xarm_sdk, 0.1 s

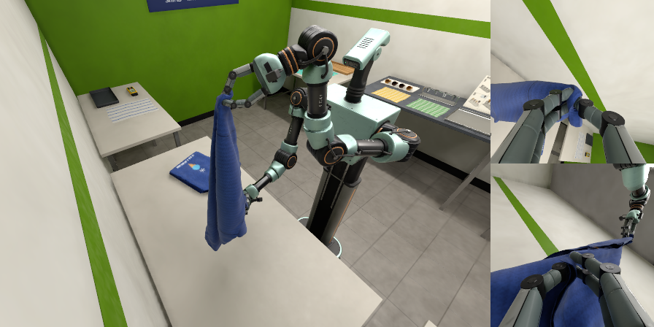R 586 -19 1174, 39 59 70, -37 -60 71, 0, tips 0 -6 146, 12 5 147, -12 5 147. L 643 -9 1649, 79 -41 -47, 23 -51 83, 0, tips 0 7 146, 12 -6 148, -12 -6 148. Base. Camera 912 438 1895, -44 -61 -67, -81 59 0
right.set_servo_cartesian([585.9, -19.3, 1173.7, 45.3, -0.9, 147.3])
right.set_gripper_position(0)
right.move_thumb(0.0, -5.6, 146.2)
right.move_index(11.5, 4.6, 147.4)
right.move_middle(-11.5, 4.5, 147.1)
left.set_servo_cartesian([642.7, -9.4, 1648.7, 119.4, -17.8, 53.0])
left.set_gripper_position(0)
left.move_thumb(0.0, 6.9, 146.4)
left.move_index(11.5, -5.7, 147.7)
left.move_middle(-11.5, -6.2, 147.6)
base.move(0.0, 0.0, 0.0)

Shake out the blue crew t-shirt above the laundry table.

right.set_servo_cartesian([581.4, -34.0, 1182.4, 46.9, -6.2, 148.7])
right.set_gripper_position(4)
right.move_thumb(0.0, 25.7, 125.1)
right.move_index(11.5, -21.2, 132.3)
right.move_middle(-11.5, -20.3, 133.0)
left.set_servo_cartesian([643.4, 6.2, 1653.2, 118.1, -21.9, 51.9])
left.move_thumb(0.0, -25.9, 125.2)
left.move_index(11.5, 19.8, 133.2)
left.move_middle(-11.5, 19.5, 132.9)
